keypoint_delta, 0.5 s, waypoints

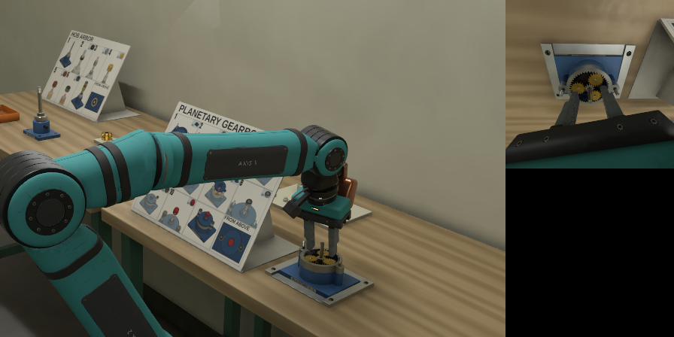R 173 617 1290, 11 98 17, -84 0 54, 40. Base. Camera 696, 2 33 94, 100 -5 0

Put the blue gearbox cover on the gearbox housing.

R501475502505500496495500503 B500500500
